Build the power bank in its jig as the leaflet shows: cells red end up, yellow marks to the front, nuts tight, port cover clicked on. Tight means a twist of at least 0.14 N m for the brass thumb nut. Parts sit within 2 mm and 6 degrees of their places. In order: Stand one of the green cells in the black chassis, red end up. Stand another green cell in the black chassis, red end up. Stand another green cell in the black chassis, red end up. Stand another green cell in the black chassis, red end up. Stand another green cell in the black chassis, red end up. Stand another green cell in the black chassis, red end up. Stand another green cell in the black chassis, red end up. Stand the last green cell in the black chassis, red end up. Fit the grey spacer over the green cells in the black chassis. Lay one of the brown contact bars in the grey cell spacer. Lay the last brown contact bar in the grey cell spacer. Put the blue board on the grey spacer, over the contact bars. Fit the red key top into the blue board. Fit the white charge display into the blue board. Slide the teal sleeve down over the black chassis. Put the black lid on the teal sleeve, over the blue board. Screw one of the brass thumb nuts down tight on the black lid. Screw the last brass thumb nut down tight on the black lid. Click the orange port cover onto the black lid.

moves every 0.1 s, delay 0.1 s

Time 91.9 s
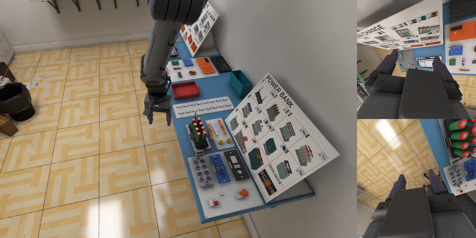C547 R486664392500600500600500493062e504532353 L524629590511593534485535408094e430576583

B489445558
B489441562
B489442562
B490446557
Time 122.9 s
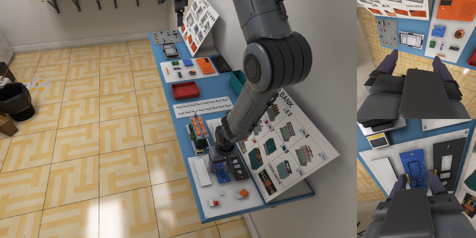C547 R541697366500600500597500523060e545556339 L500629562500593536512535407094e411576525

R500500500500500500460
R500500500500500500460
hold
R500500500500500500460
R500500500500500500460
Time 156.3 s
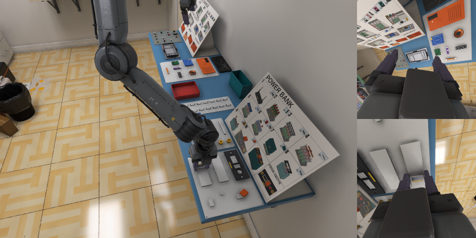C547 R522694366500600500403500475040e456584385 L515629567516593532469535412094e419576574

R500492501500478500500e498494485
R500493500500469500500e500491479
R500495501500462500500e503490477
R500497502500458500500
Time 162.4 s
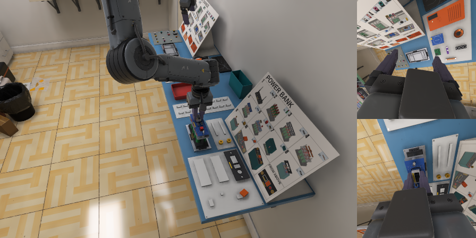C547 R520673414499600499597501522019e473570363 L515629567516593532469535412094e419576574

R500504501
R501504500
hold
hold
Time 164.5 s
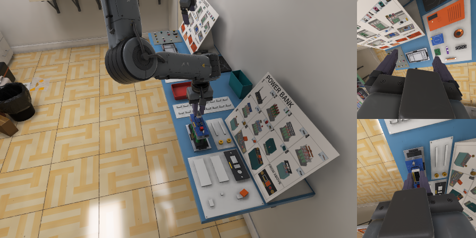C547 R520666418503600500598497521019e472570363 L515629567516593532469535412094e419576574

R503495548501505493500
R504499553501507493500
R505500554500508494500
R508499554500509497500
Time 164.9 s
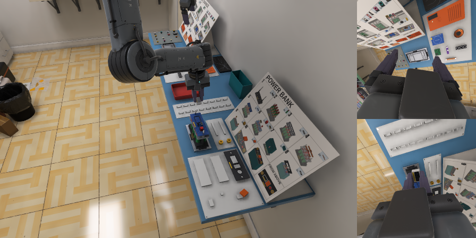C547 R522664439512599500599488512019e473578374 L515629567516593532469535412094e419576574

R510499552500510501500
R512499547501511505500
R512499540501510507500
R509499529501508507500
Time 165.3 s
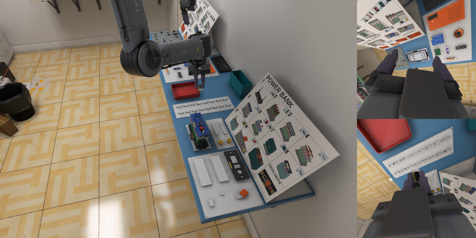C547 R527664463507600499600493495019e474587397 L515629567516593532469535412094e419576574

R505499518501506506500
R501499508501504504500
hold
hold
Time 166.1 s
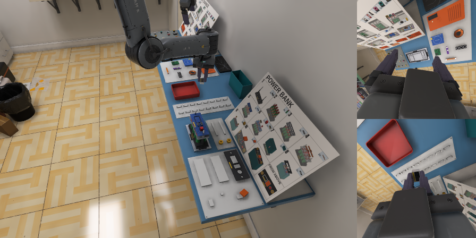C547 R528663468500600500599500490019e474588406 L515629568516593532470535411094e418576573

B519484537
B525478550
B530474560
B533472566
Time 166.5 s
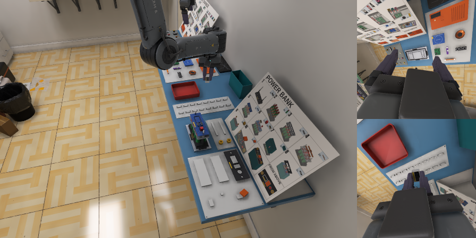C547 R538663472501600500600499501019e495588404 L513629569512593533481535408094e416576561

B533472566
B531474561
B526478552
B519484540
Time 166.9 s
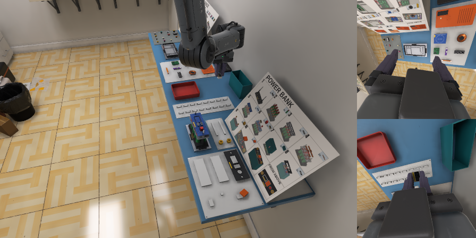C547 R553663480500600500598499521019e523588406 L509629571506593535499535406094e416576545

B511490524
hold
hold
hold
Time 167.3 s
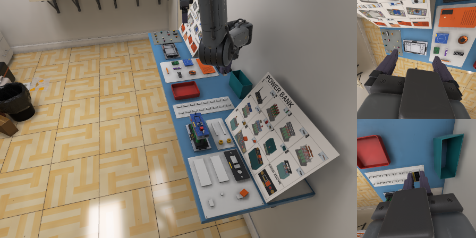C547 R557663484500600500596500527019e529588407 L508629571503593535505535407094e416576542

hold
hold
hold
R497500494
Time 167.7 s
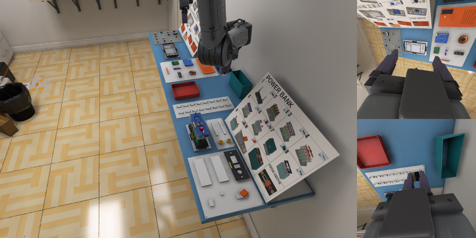C547 R557663484500600501596499527019e529588407 L508629572503593536504535407094e416576542

R493500487
R487500476
R483500467500501500500
R480500460
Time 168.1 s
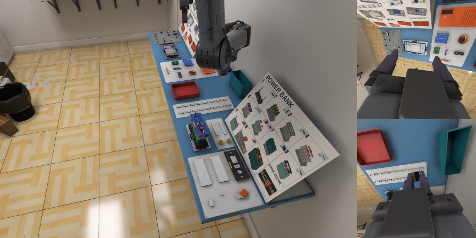C547 R552663474501600501597499526019e524588397 L508629572503593536504535407094e416576542

R478500457
R477500456
R477501455500501501500
R477501455
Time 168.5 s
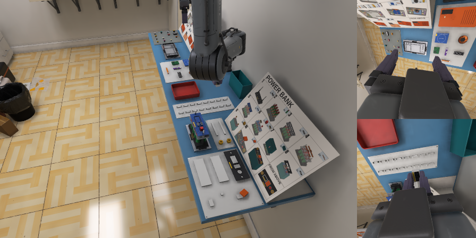C547 R543663457501600501597499526019e520582376 L508629572503593535504535407094e416576542

R477500456500501500500
R477500456
R477500455
R477501456500501500500
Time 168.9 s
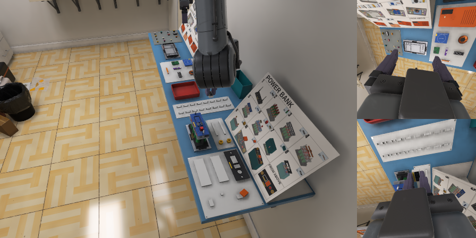C547 R533663437500600500597499524019e524569356 L508629572503593535504535407094e416576542

R478502458
R481505462
R484508467
R488512476
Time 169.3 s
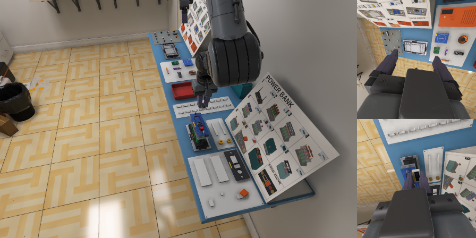C547 R523665418500600500597500523019e529557345 L508629572503593535504535407094e416576542

R492514484
R495513492
R498510498499501500500
hold
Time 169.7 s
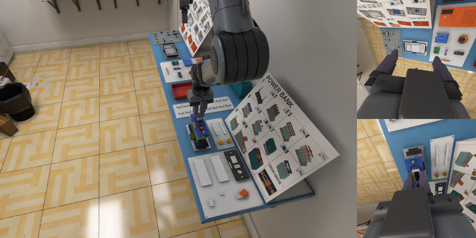C547 R521670413500600500597500523019e528557345 L508629572503593535504535407094e416576542

hold
R500500499
hold
R500500500
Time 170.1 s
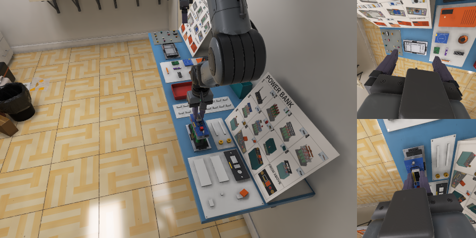C547 R521671414500600500597500522019e528558345 L508629572503593536504535407094e416576542

hold
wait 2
R499501500500499501500
R499502501
R499504501
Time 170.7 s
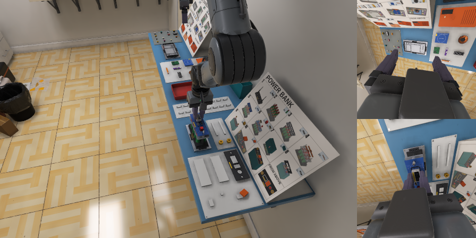C547 R520671414500600500597501523019e528558346 L508629572503593536504535407094e416576542

R499505500
R500504500
hold
hold
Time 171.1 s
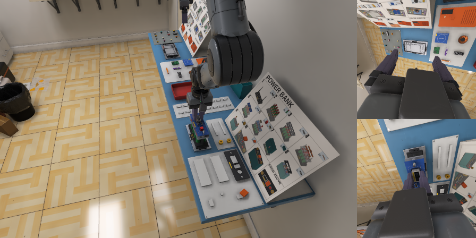C547 R520673414500600500597501523019e527559346 L508629572503593536504535407094e416576542

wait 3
R499500500
hold
R499500500
hold
hold
R500500500500500500515
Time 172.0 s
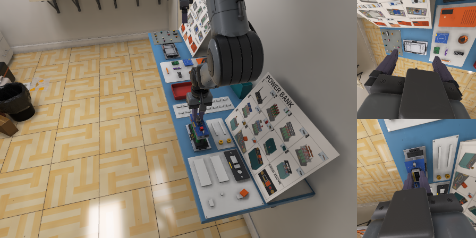C547 R520673414500600500597501523019e527559346 L508629572503593536504535407094e416576542

R500500500500500500507
hold
hold
hold
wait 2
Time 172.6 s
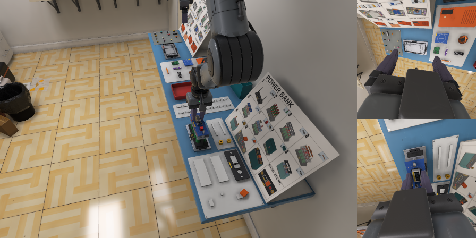C547 R520673414500600500597501523026e527559346 L508629572503593536504535407094e416576542

R500497500
R500492500
R502487503
R505483507
R512482516500500499500
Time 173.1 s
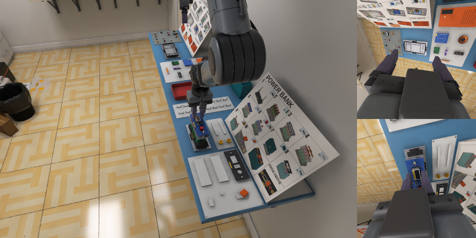C547 R521668415500600500597500523026e528557345 L508629572503593536504535407094e416576542

R521485527500499498500
R528491538499499496500
R533496545498499493488
R535498549498499493500
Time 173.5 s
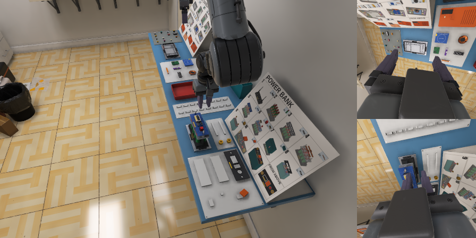C547 R531663428505600499597496524026e528566353 L508629572503593536504535407094e416576542

R535499549498499496500
R536501549499500500500
R536503548500500503500
R535503547501500506500
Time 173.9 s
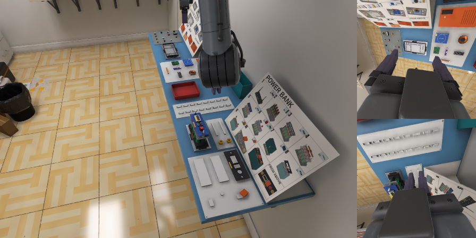C547 R546663450508600497597493525014e521581375 L508629572503593536504535407094e416576542

R536503547502499506500
R535504546502499505500
R535504543501498502500
R531507540501498501500
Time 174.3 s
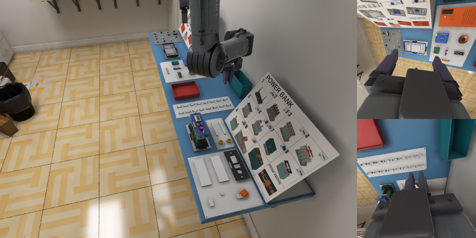C547 R562665470500600499596500526014e524588401 L508629572503593536504535407094e416576542

R527510535
R522512529
R518514524
R514512517
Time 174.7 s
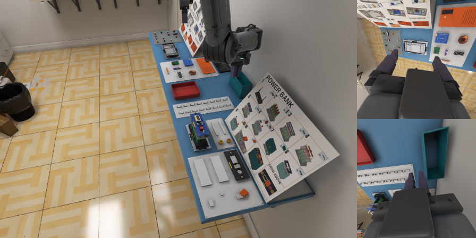C547 R574671486499600500596501528014e537586414 L508629572503593536504535407094e416576542

R509508511
R504504506
hold
R501500500
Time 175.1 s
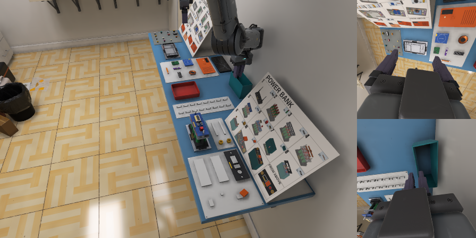C547 R576673489499600500596501528014e540585418 L508629572503593536504535407094e416576542

R501500500500499500500
hold
hold
hold
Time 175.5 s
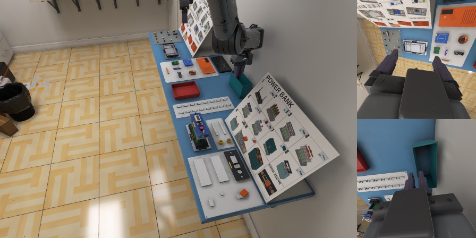C547 R577673489499600500596501529014e540585418 L508629572503593536504535407094e416576542

R500503500
R500508500500500499500
R500511501
R500512501
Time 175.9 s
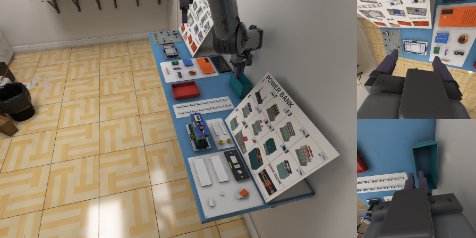C547 R577676490500600500596500529014e541585419 L508629572503593536504535407094e416576542

R500509501
R501505500
hold
hold
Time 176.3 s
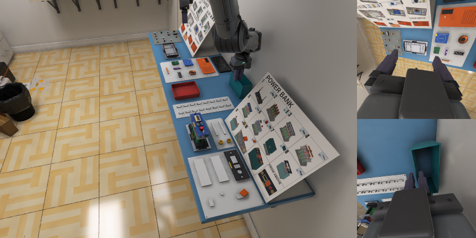C547 R577679490500600500596500529014e542584420 L508629572503593536504535407094e416576542

R499500500500500500486
hold
R500500500
hold
hold
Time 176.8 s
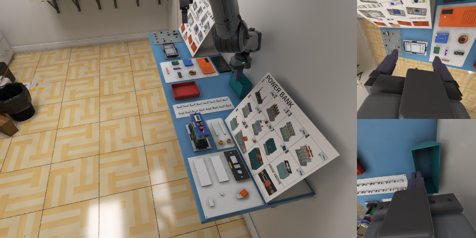C547 R577679490500600500596500529002e542584420 L508629572503593536504535407094e416576542

hold
R499498500
R497495499
R492493498
R486492497
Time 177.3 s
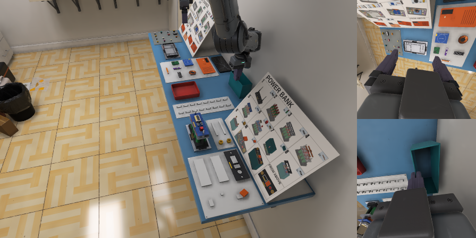C547 R576678490500600500596500529002e541585418 L508629572503593536504535407094e416576542

R481492496
R480493496
R484496496
R489498497
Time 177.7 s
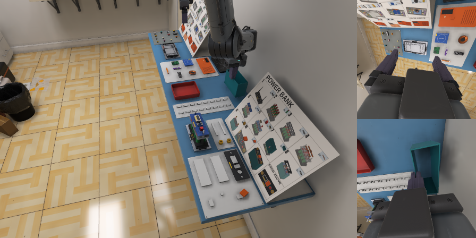C547 R567674488500600500596500529002e535587413 L507629572503593535504535407094e416576542

R495498499
hold
hold
hold
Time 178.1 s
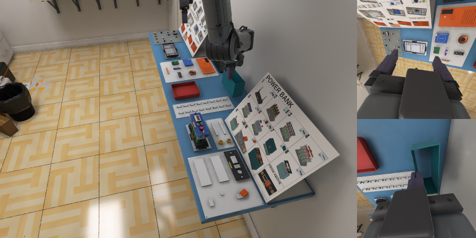C547 R566674487500600500596500529002e534587413 L508629572503593536504535407094e416576542

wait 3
R498497496
R495493492
R491487485501500500500
R487482480
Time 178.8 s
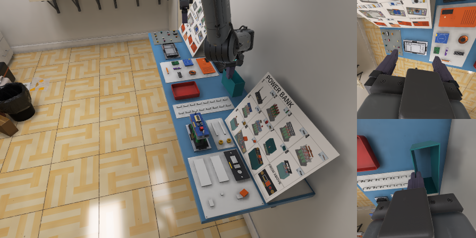C547 R564671484500600501596500529002e531588408 L508629572503593536504535407094e416576542

R483478476502499500500
R482475475503499500500
R481475472504499501500
R480476470503498501500
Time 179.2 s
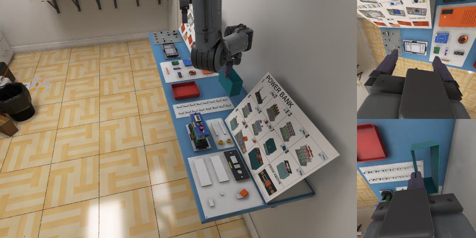C547 R556660473500600506595499530002e517588396 L508629572503593535504535407094e416576542

R479478468502499500500
R480479466501502499500
R480481462499504499500
R480482459497505498500
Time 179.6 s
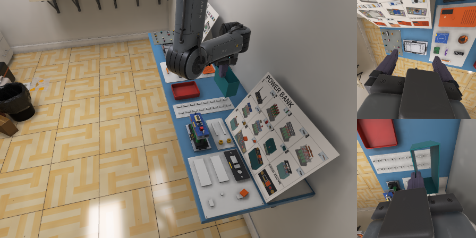C547 R547650457501600507596497528002e499585387 L508629572503593535504535407094e416576542

R479484459497505498500
R479487458496505498500
R477492459497503499500
R475496460498502501500
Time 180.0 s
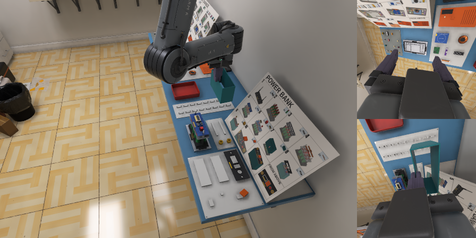C547 R537645439504600502597495522002e493575367 L507629572503593535504535407094e416576542

R474499461498501502500
R472502464499499502500
R473503463500498502500
R474503463
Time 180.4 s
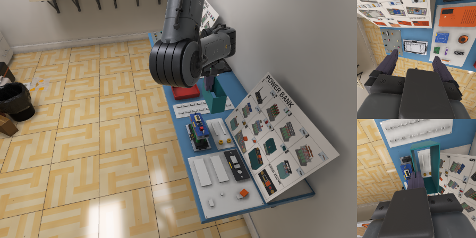C547 R527645424502600500597498522002e509556343 L508629572503593535504535407094e416576542

R475503467
R480504470500500501500e522468483
R486507477
R490511484
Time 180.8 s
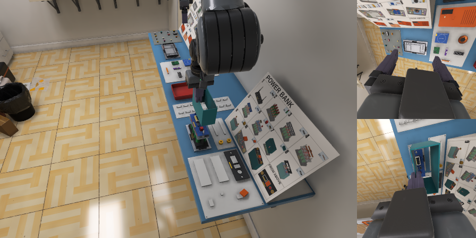C547 R517647410500600500597500523002e520542334 L508629572503593535504535407094e416576542

R495514490
R498514495
R499512499
R500508500
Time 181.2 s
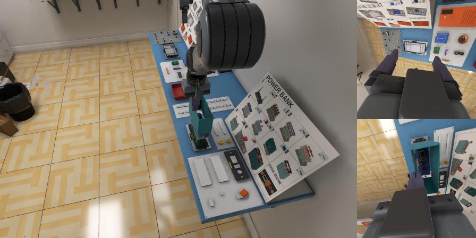C547 R515653406500600500597500523002e519543334 L508629572503593536504535407094e416576542

hold
R500501500
R500500500
hold
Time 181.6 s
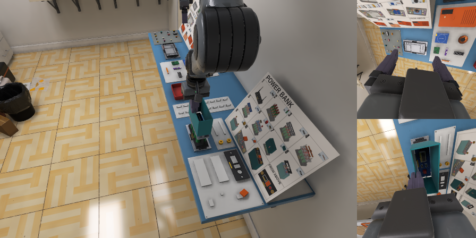C547 R515654406500600500597500523002e519543335 L508629572503593536504535407094e416576542

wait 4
R500500500
R500502501
R500504501
R500505500
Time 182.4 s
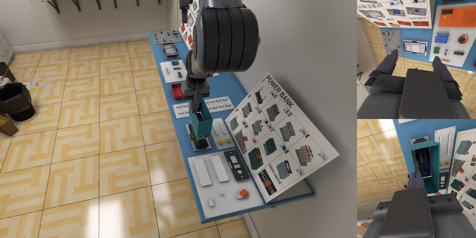C547 R515655406500600500597500523002e518544335 L508629572503593536504535407094e416576542

R501505500
R501505500
R500505500
R500505500
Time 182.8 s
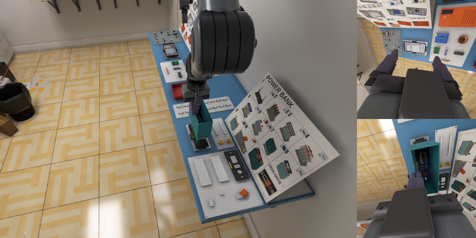C547 R515658406500600500597500523002e517546336 L508629572503593536504535407094e416576542

R500505500
R500506500
R500506500
R500500500
